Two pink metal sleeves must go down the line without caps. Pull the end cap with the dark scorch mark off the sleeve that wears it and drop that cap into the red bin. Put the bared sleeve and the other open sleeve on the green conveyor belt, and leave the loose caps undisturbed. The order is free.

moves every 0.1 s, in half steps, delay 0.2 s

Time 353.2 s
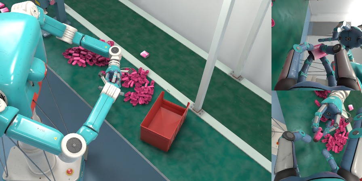C550 R482807502498574567596521480038t500475611i596500608m500526611r405500610e450769403 L484818515496516401569429486021t500518622i519500623m500484623r483500623e419799595

R496488493499526518500
R498488493501528519500
R498490493501526519500
R498490493500522516500
R498490493498518514500
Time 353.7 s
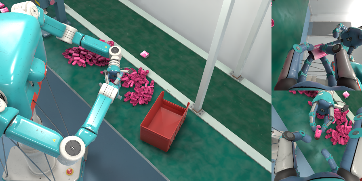C550 R482805500502574567582538457037t500475611i596500608m500525611r405500610e450769400 L484818515496516401569429486021t500518622i519500623m500484623r483500623e419799595

R499492496499514510500
hold
hold
hold
hold
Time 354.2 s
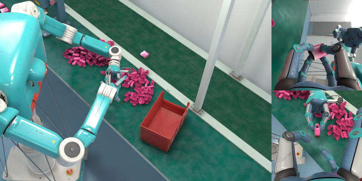C550 R482804499503575567570546445037t500475611i596500608m500525611r405500610e450769398 L484818515496516401569429486021t500518622i519500623m500484623r483500623e419799595

R496496501
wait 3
Rt500498502i499500501m500502502r499500499
Rt500488509i493500506m500512509r505500504
Rt500473513i485500510m500529513r513500509
Rt500464511i479500513m500539511r519500512
Rt500464503i482500510m500535503r516500508
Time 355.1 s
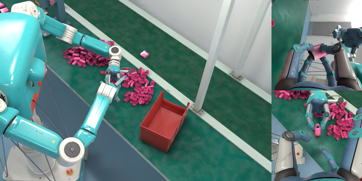C550 R482804499503575567570546445043t500472614i595500609m500528614r406500611e450769398 L484818515496516401569429486021t500518622i519500623m500484623r483500623e419799595

Rm500523499r509500504
Rm500511498
Rt500496499
hold
Rt500510500i491500500m500492499r508500499
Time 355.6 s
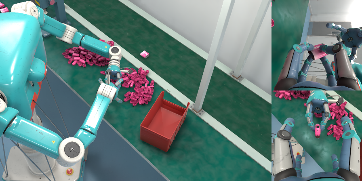C550 R482804499503575567570546445126t500429623i574500623m500572624r427500624e450769398 L484818515496516401569429486021t500518622i519500623m500484623r483500623e419799595

Rt500513500i487500500m500488499r512500499
Rt500512500i488500500m500489499r510500499
Rt500508500i489500500m500489500r510500500
Rt500506500i488500500m500488500r512500500
Rt500505500i488500500m500487500r512500500
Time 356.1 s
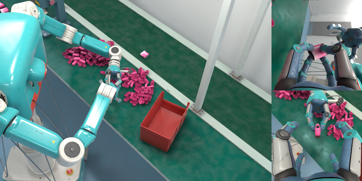C550 R482804499503575567570546445107t500440623i560500623m500561623r439500623e450769398 L484818515496516401569429486021t500518622i519500623m500484623r483500623e419799595

Rt500505500i489500500m500488500r511500500
Rt500506500i488500500m500488500r512500500
Rt500507500i488500500m500488500r512500500 Li462500469m500537468r536500471
Rt500508500i488500500m500488500r512500500
Rt500509500i488500500m500488500r512500500
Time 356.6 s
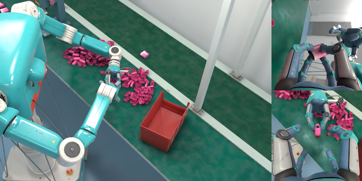C550 R482804499503575567570546445081t500449623i544500623m500543623r455500623e450769398 L484818515496516401569429486021t500518622i519500623m500484623r483500623e419799595

Rt500508500i489500500m500489500r512500500
Rt500512500i494500500m500495500r505500500
Rt500512500i496500500m500496500r505500500
Rt500507500r502500500
Rt500507498i486500496m500486496r515500496
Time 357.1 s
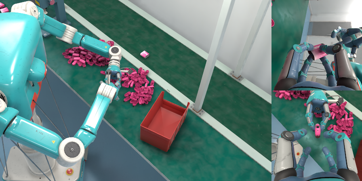C550 R482804499503575567570546445053t500463624i529500623m500530623r470500623e450769398 L484818515496516401569429486021t500518622i519500623m500484623r483500623e419799595

Rt500504500i499500500m500499500r501500500
Rt500509497i489500496m500490496r511500496
Rt500501500i506500501m500506501r494500501
Ri505500501m500505501r495500501
R499500504
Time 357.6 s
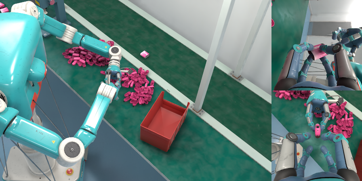C550 R482804499503575567570546445034t500474622i521500621m500521621r479500621e450769398 L484818515496516401569429486021t500518622i519500623m500484623r483500623e419799595

R499508512t500499501
R500514516
R501516519
R503516519
R503516519500500500500
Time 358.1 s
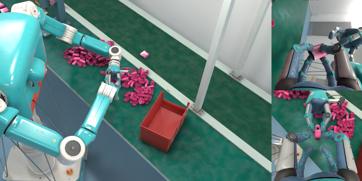C550 R482807502503575566570546445042t500472623i527500623m500527623r473500623e450770400 L484818515496516401569429486021t500518622i519500623m500484623r483500623e419799595

R499516518
R500516516
R500510515
hold
hold
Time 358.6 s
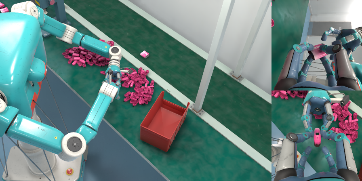C550 R483812507503575566570546445042t500472623i527500623m500527623r472500623e450772406 L484818515496516401569429486021t500518622i519500623m500484623r483500623e419799595

hold
hold
hold
R500496500
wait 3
R498498501t500504500i496500500m500497500r504500500
Rt500505500m500496500
Rt500505500i495500500r504500500
Rt500505500i495500500m500496500r504500500
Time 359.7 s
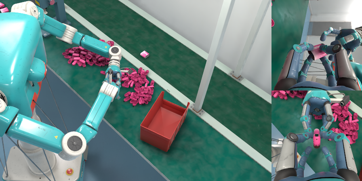C550 R483812507503575567570546445039t500474623i526500623m500527623r474500623e450773407 L484818515496516401569429486021t500518622i519500623m500484623r483500623e419799595

Rt500505500i495500500m500496500r504500500
Rt500505500i495500500m500496500r504500500
R500496500t500505500i495500500m500496500r505500500
Rt500505500i495500500m500496500r505500500
Rt500500499i499500500m500496500r505500500
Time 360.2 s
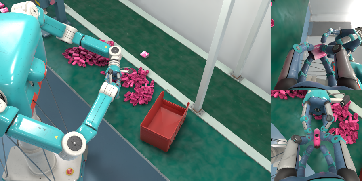C550 R483812507503575567570546445026t500482623i519500623m500521623r479500623e450773407 L484818515496516401569429486021t500518622i519500623m500484623r483500623e419799595

Rt500499499m500498500r501500500
Rt500513494i483500491m500485493r516500492
Rt500524487i468500479m500471481r530500480
Rt500529480i462500469m500464471r537500470
Rm500464470r537500469
Rt500527480i462500468m500463469r538500468
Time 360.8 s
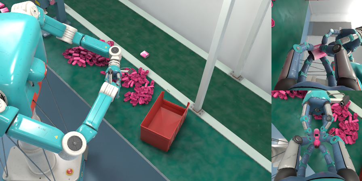C550 R483812507503575567570546445019t500485622i516500623m500517623r483500623e450773407 L484818515496516401569429486021t500518622i519500623m500483623r483500623e419799595

hold
hold
R499502504 L497492495
R498506508 L498488491
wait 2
R497508510 L497482487
R499512512 L498480485
L496478482i462500470r536500469
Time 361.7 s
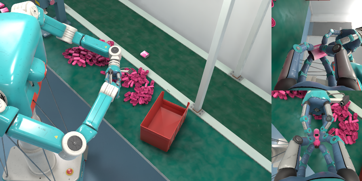C550 R483813508503574567570546445018t500486622i516500623m500517623r483500623e450773407 L484818515497517402570430485021t500518622i519500623m500483623r483500622e419799596

hold
hold
hold
R497512512498496506500
R499512512499490510500
R499512512500492508500
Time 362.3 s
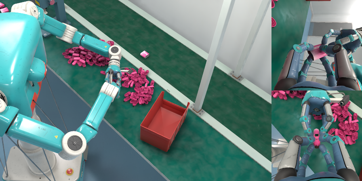C550 R484813508503574567570546446018t500486622i516500623m500517623r483500623e450773408 L485818516497518402570430485021t500518622i519500623m500483623r483500622e419798596

hold
hold
R495512511500496508500
R497512512501490513500
R497510512
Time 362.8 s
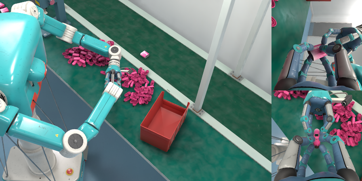C550 R484813508496574567570549449018t500486622i516500623m500517622r483500623e450772410 L485818516497518402571431485021t500518621i519500623m500483623r483500622e419798596

R495510511499498504500
hold
hold
R497512512500494508500
R497512512501490513500
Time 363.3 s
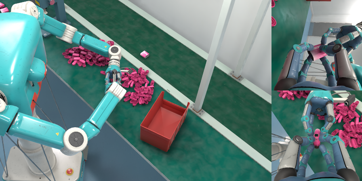C550 R484813508490574567570553452019t500486622i516500622m500517622r483500623e451772412 L484818516497518402571431485021t500518621i519500622m500483623r483500622e419798596

R495510511501492511500
hold
hold
R495510511
hold
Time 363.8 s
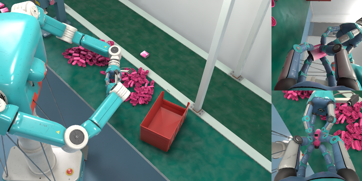C550 R484813508482573566569557456019t500485622i516500622m500517622r483500623e451772414 L484818515497518402571431485021t500517621i519500622m500483623r483500622e419799596

R495510511498502499500
R493510511498508491500e500498494
R491510510498516483500
R490510508497520481500
R490510508499520481500
R493510511499512487500 L496480484
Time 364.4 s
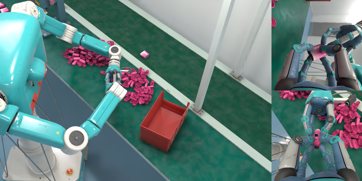C550 R484813508491574567570552451018t500486622i516500622m500517622r483500623e451771411 L485818516497518402570430485021t500517621i519500623m500483623r483500622e419798596

hold
R497510510
hold
hold
R498508508 L497484487
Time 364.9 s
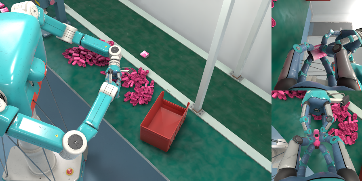C550 R483813508504574567570546445017t500487621i516500622m500517622r484500623e450771407 L485818516497518402570430485021t500517621i519500623m500483623r484500622e419798596

R498504506 L498490491
R499500504 L497494495
R498496501 L498496499
hold
hold
R500500500 L498494499
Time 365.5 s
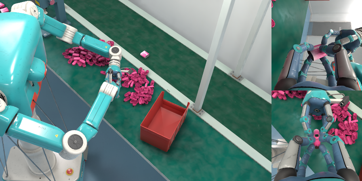C550 R483812508504575567570546445017t500487621i516500622m500517622r484500622e450771407 L485818515496516401570430486021t500517621i519500622m500483623r483500622e420799595

R500502500 L498492499
hold
R498502499
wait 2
R498504499 L498490499
R499506498 L498488499
hold
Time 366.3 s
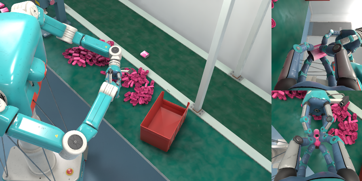C550 R483812508504574567570546445016t500488621i516500622m500517622r485500622e450771407 L485818516497517401570430486021t500517621i519500622m500483623r483500622e420798595

hold
R501506498498500499500
hold
hold
R499508498 L498488499
L498488501
R499510496
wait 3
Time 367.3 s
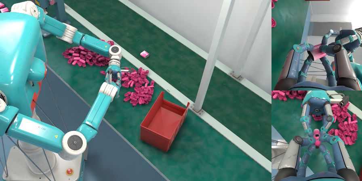C550 R483812508504574568570546445015t500488620i516500622m500517622r486500622e450772407 L485818516497517402570430485021t500517621i519500622m500483623r483500622e419798596

L499486502
R500512494 L499484502
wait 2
R501516496 L500482500
R501518498 L499480498
L499478498e499504496
hold
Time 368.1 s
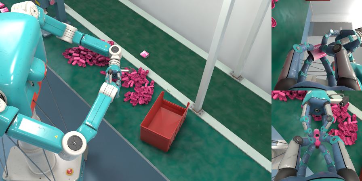C550 R483812508504573568570547446016t500488620i516500623m500517623r486500622e450772407 L485818516497518402570430485021t500517621i519500623m500483623r483500622e419798596

hold
R499522496 L499476496
R499524496 L499474496
R499524496
hold
hold
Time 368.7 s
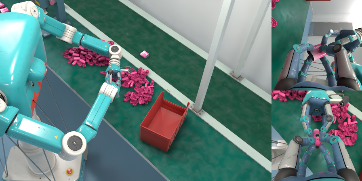C550 R483812508504573569570547446016t500488620i516500623m500517623r486500622e450772407 L485817516497518402570430485021t500517621i519500623m500483623r483500622e419799596

R499526496 L499472496
R499528496
hold
hold
R499532496 L498468493
R499534496 L498466493
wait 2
R499534498485502502500 L498466491
R499534498479502502500
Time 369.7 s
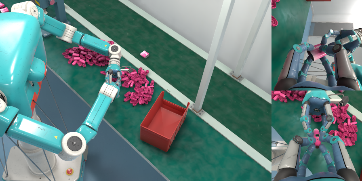C550 R483812509504572569570547447016t500488620i516500623m500518623r486500622e449773407 L485817517497519402570431484021t500517621i519500623m500483623r483500622e419798596

R499534498481500501500 L498464491
Rt500524483r532500472
Rm500476481r518500484
R498530501491502502500
hold
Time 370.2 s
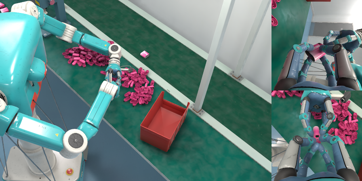C550 R484813508504576565570544444005t500489620i516500623m500507617r500500614e451771408 L485817517497519402570431484020t500517621i519500622m500483622r484500622e419798597

R498528501
R498528501491500502500m500486488r497500506 L498470485
R498528501485500502500r493500510
R497528503481500503500 L498468485
R497528503485502502500r495500506
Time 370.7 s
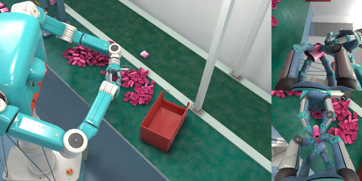C550 R484813508505576564570543443000t500489620i516500623m500497612r517500598e451771408 L485817517497519402570431484020t500517621i519500623m500484622r484500622e419798597

hold
hold
hold
R497530505485500502500
R497528505479500502500 L498466483
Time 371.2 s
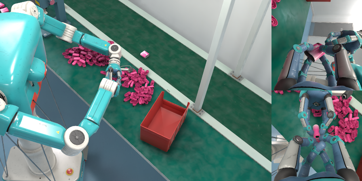C550 R484813508505580560570540441000t500489620i517500623m500497613r516500602e452769410 L485817517497519402571431484020t500517621i519500623m500484622r484500622e419798597

hold
hold
L496466482
hold
hold
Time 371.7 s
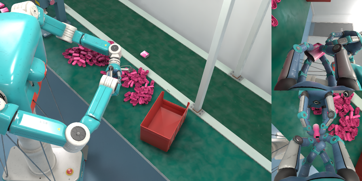C550 R484813508504584555570537439000t500489620i517500623m500497613r516500602e453766413 L485817517497519402571431484020t500517621i519500623m500484622r484500622e419798597

R497526503 L498470485
R498520501 L499476487
R498514501 L498482491
R498508501 L500488494
R498502501 L499492498
R499498502 L498496499
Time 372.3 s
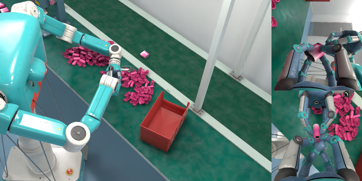C550 R484813508504584554570536438000t500489620i516500623m500497613r516500602e454766413 L485817517497518402570430485020t500517621i519500623m500484622r484500622e419798596

R500498500 L498498499
R498500499
Rt500518488i475500481m500490492r493500508
Rt500492504i504500504m500513510r475500521
Ri502500504m500511510r479500521
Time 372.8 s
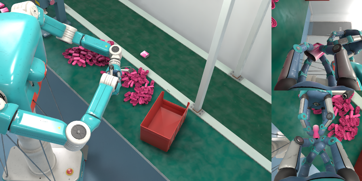C550 R484812508504585553569536437000t500491619i508500619m500499613r515500602e454765414 L485817517496517401569430485020t500517621i519500623m500484622r484500622e419799595

hold
Rt500492501i511500502m500516504r471500514
Rt500488500i517500499m500517500r471500505 L500496500
R496500501t500487500i520500499r472500503
Rt500492500i516500499r484500501
